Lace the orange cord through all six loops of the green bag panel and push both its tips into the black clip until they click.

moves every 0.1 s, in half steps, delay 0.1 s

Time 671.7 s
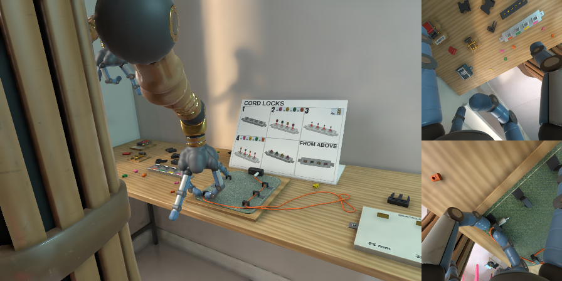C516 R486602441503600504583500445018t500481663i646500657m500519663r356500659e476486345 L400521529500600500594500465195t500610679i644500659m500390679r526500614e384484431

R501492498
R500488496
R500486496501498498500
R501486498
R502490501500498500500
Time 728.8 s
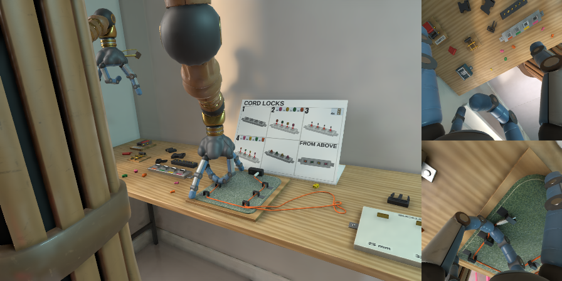C516 R500602466500600500573500432000t500492664i632500668m500508665r367500667e492487371 L400521528500600500594500465195t500610679i644500659m500390679r526500614e384484431

R504500501
R504500501
hold
hold
hold
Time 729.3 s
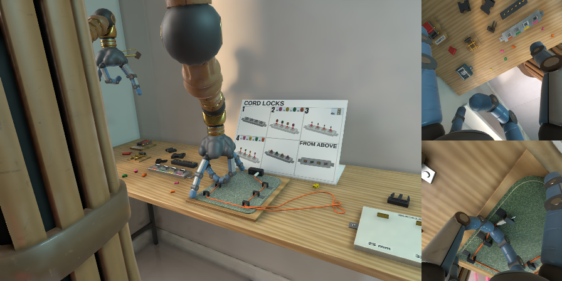C516 R500602467501600501573500432000t500492664i632500669m500508665r366500667e493487372 L400521529500600500594500465195t500610679i644500659m500390679r526500614e384484431

hold
hold
hold
hold
hold
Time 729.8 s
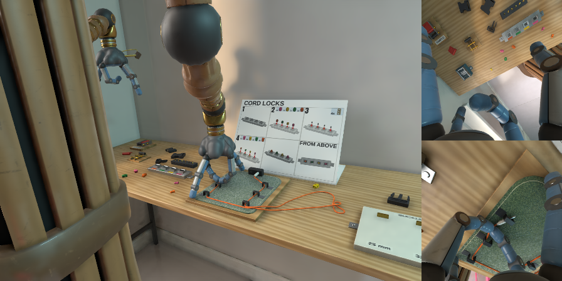C516 R500602467501600501573500432000t500492664i632500669m500508665r366500666e493487372 L400521529500600500594500465195t500610679i644500659m500390679r526500614e384484431

hold
hold
hold
hold
hold
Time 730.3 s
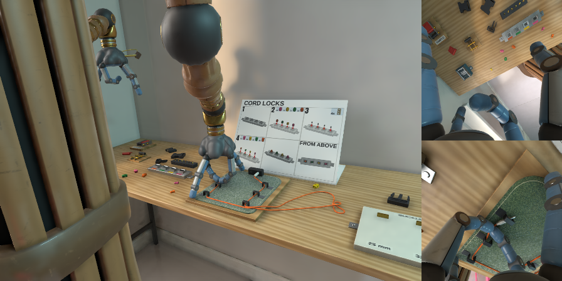C516 R500602467501600501573500432000t500492664i632500669m500508665r366500666e493487372 L400521529500600500594500465195t500610679i644500659m500390679r526500614e384484431

hold
hold
hold
hold
hold
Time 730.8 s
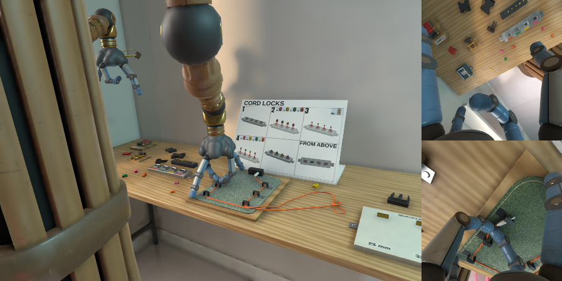C516 R500602467501600501573500432000t500492664i632500669m500508665r366500666e493487372 L400521529500600500594500465195t500610679i644500659m500390679r526500614e384484431

hold
hold
hold
hold
hold
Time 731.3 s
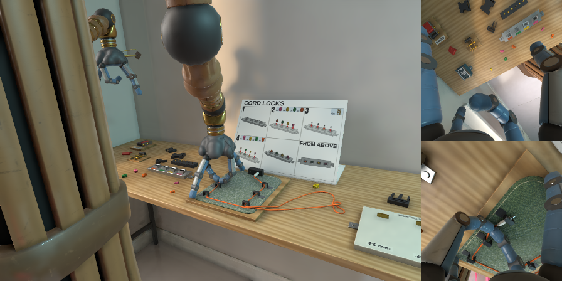C516 R500602467501600501573500432000t500492664i632500669m500508665r366500666e493487372 L400521529500600500594500465195t500610679i644500659m500390679r526500614e384484431

hold
hold
hold
hold
hold
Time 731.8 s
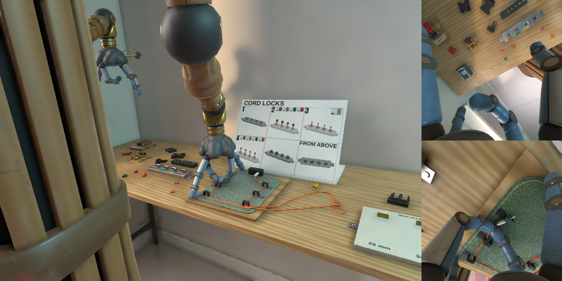C516 R500602467501600501573500432000t500492664i632500669m500508665r366500666e493487372 L400521529500600500594500465195t500610679i644500659m500390679r526500614e384484431

hold
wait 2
R502500501
R504498501
R506498502
R506498502500502500500
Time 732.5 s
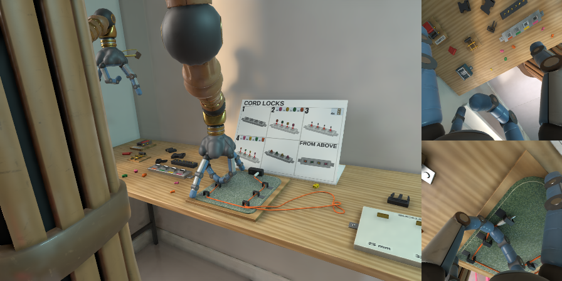C516 R500602467500600501573500432000t500492664i632500668m500508665r366500666e493487372 L400521529500600500594500465195t500610679i644500659m500390679r526500614e384484431

R506498502500502500500
R504498500
R504500500
R504500500
R506498502500502500500
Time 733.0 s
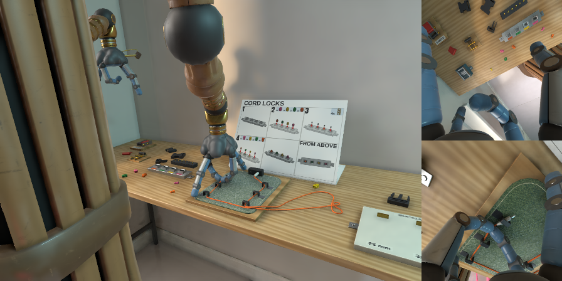C516 R502602468500600500573500431000t500492664i632500668m500508665r366500667e494487373 L400521529500600500594500465195t500610679i644500659m500390679r526500614e384484431

R506498502
R506500502
R506500502
R507498503
R506498502
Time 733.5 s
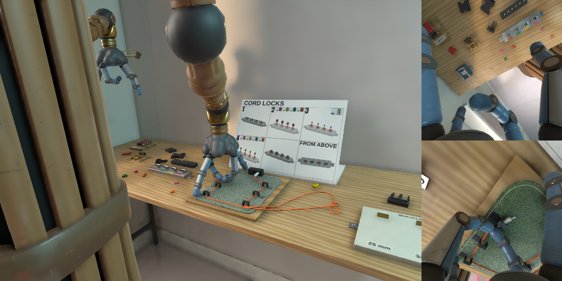C516 R503602469500600500572500431000t500492664i632500668m500508665r366500667e495487375 L400521529500600500594500465195t500610679i644500659m500390679r526500614e384484431

R506498502
R506500502
R506500500500502500500
hold
hold
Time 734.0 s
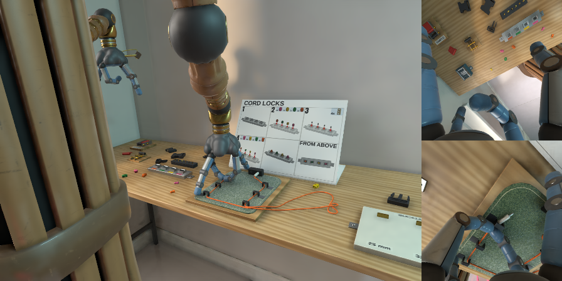C516 R505602470500600500572500430000t500492664i632500668m500508665r365500666e495487376 L400521529500600500594500465195t500610679i644500659m500390679r526500614e384484431

hold
hold
hold
hold
hold
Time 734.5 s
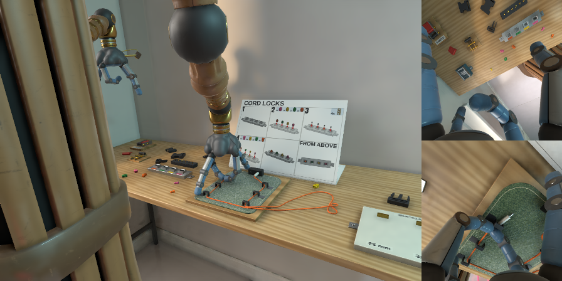C516 R505602470500600500572500430000t500492664i632500668m500508665r366500666e495487376 L400521529500600500594500465195t500610679i644500659m500390679r526500614e384484431

hold
hold
hold
hold
hold
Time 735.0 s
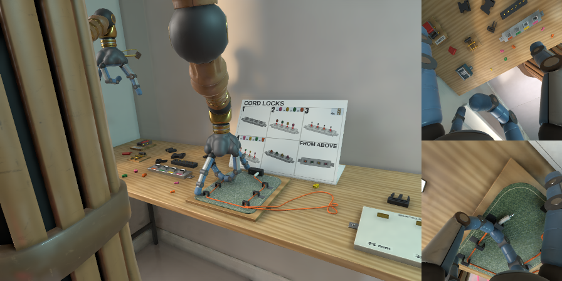C516 R505602470500600500572500430000t500492664i632500668m500508665r366500666e495487376 L400521529500600500594500465195t500610679i644500659m500390679r526500614e384484431

hold
Rt500502497i503500498m500497497r499500500
Rt500496498i508500494m500503498r496500497
Rt500491498i512500490m500508498r495500496
Rt500491499i511500491m500509499r490500492
hold
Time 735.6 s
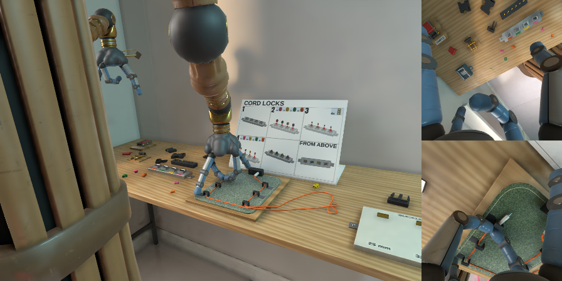C516 R505602470500600500572500430003t500488662i639500663m500510662r363500664e495487376 L400521529500600500594500465195t500610679i644500659m500390679r526500614e384484431

Rt500498501
hold
hold
hold
hold
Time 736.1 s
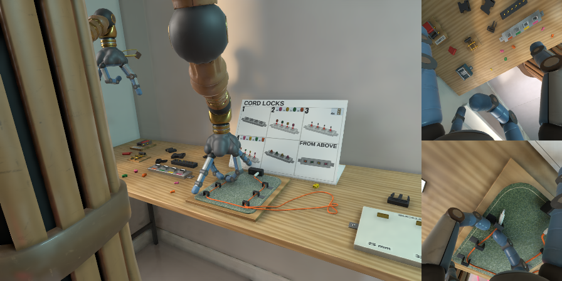C516 R505602470500600500572500430016t500482663i646500657m500517662r354500658e495487376 L400521529500600500594500465195t500610679i644500659m500390679r526500614e384484431

hold
R498498495
R496498494
R493500491
R492500488
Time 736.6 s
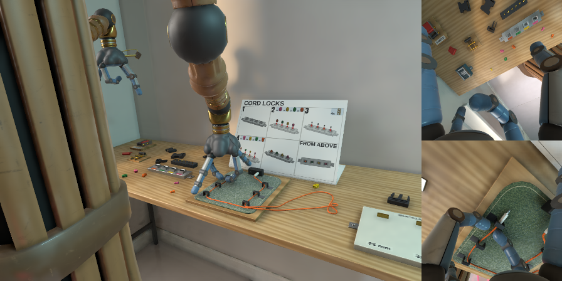C516 R504602469500600500572500430016t500482663i646500657m500517663r354500658e495487375 L400521529500600500594500465195t500610679i644500659m500390679r526500614e384484431

R491500486
R491500486503498499500
R491500486
R493500486
R492500488
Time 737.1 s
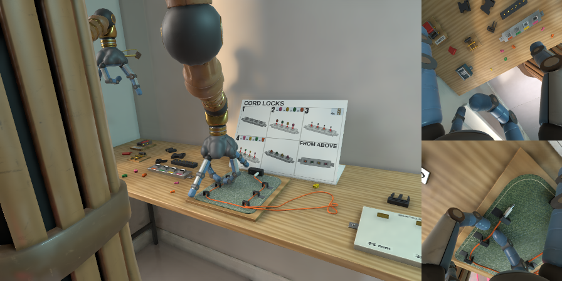C516 R502602466500600501572500431016t500482663i646500657m500517662r354500658e493487371 L400521529500600500594500465195t500610679i644500659m500390679r526500614e384484431

R492500488500498500500
R494500489
R495500491
R498500495m500501501
hold
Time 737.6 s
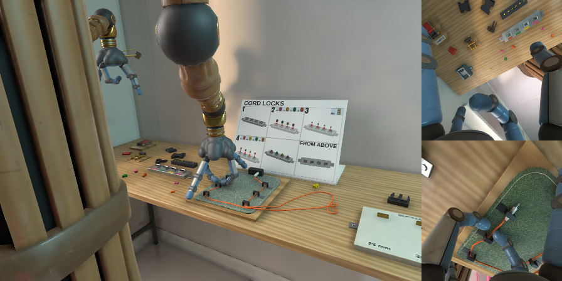C516 R500603464501600501573500431015t500482663i646500657m500517662r354500658e491488369 L400521529500600500594500465195t500610679i644500659m500390679r526500614e384484431

hold
hold
hold
hold
hold
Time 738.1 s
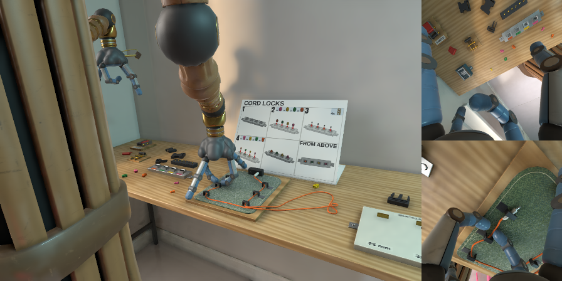C516 R500603464501600501573500431016t500482663i646500657m500517662r354500658e491488369 L400521529500600500594500465195t500610679i644500659m500390679r526500614e384484431

Rm499502502
hold
Rm499501501
Rm500500499
hold
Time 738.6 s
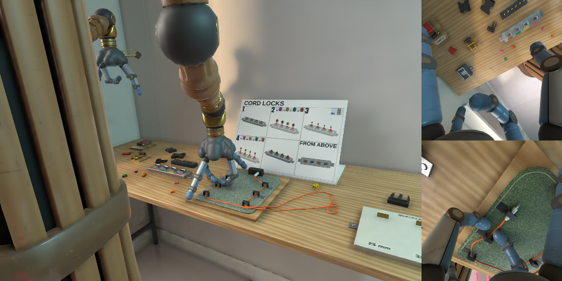C516 R500603464501600501573500431017t500482663i646500657m500518664r354500658e491488369 L400521529500600500594500465195t500610679i644500659m500390679r526500614e384484431

Rm501499499
hold
hold
hold
hold
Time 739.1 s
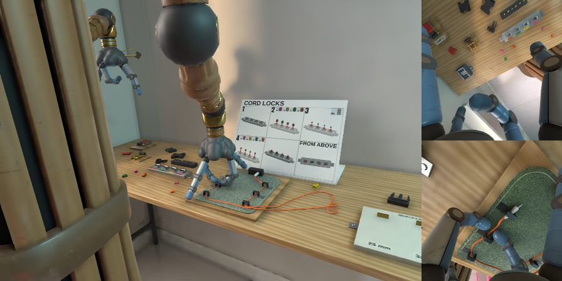C516 R500603464501600501573500431016t500482663i646500657m500518663r354500658e491488369 L400521529500600500594500465195t500610679i644500659m500390679r526500614e384484431

hold
R500498496
hold
R502500494500498500500
R505500493
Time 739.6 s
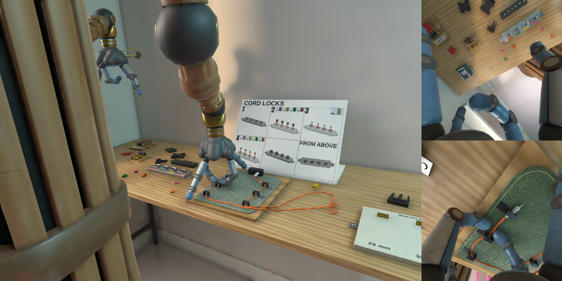C516 R500603463501600501573500431016t500482663i646500657m500518663r354500658e491488369 L400521529500600500594500465195t500610679i644500659m500390679r526500614e384484431

hold
R502498494501498498500
R502500494
R502500494
hold
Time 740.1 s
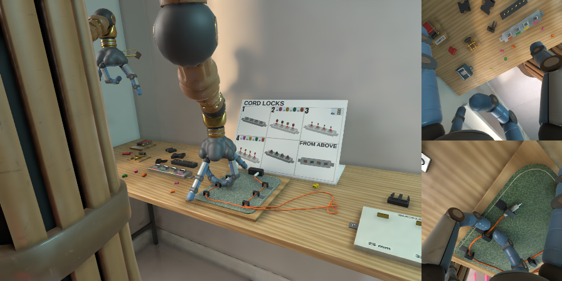C516 R501603462501600501574500433016t500482663i646500657m500518663r354500658e490488368 L400521529500600500594500465195t500610679i644500659m500390679r526500614e384484431

hold
hold
Rt500505499m500495500
hold
Rt500505500m500495500
Rt500505500m500495500
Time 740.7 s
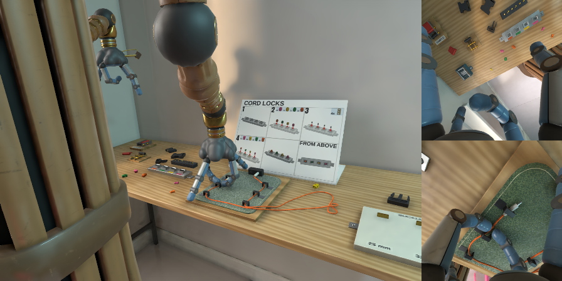C516 R501603462501600501574500433008t500487662i646500657m500514663r354500658e490488367 L400521529500600500594500465195t500610679i644500659m500390679r526500614e384484431

Rm500495500
Rt500505500m500495500
Rt500501500m500499499
Rt500502499i496500504m500497498r502500502
Ri494500505m500496497r504500504
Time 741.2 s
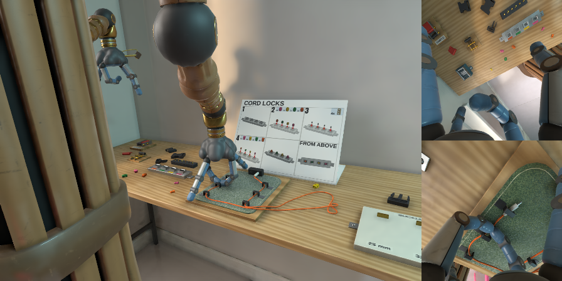C516 R501603462501600501574500433000t500492663i646500657m500509663r354500658e490488368 L400521529500600500594500465195t500610679i644500659m500390679r526500614e384484431

Rt500502499i493500506r505500504
Ri495500504r505500504
Ri495500504r504500503
Ri496500503r505500504
Ri496500503r505500504
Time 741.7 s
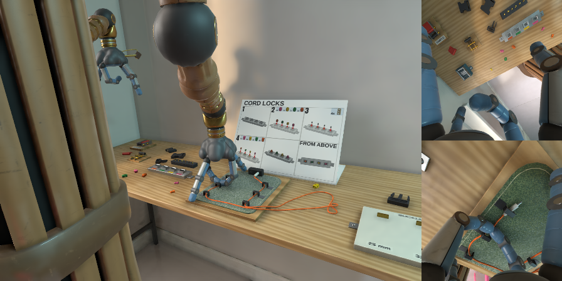C516 R501603462501600501574500433000t500492663i638500664m500508663r361500663e490488368 L400521529500600500594500465195t500610679i644500659m500390679r526500614e384484431

Rr504500503
Ri498500502
Ri498500501r502500501
Ri499500500r502500501
Ri503500498r503500502
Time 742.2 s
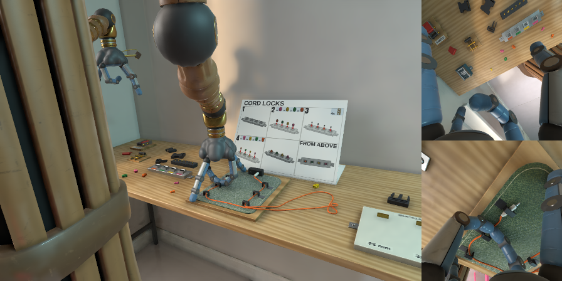C516 R501603462501600501574500433000t500492663i634500667m500508663r364500665e490488368 L400521529500600500594500465195t500610679i644500659m500390679r526500614e384484431

Rr504500502
hold
Rr503500502
hold
hold
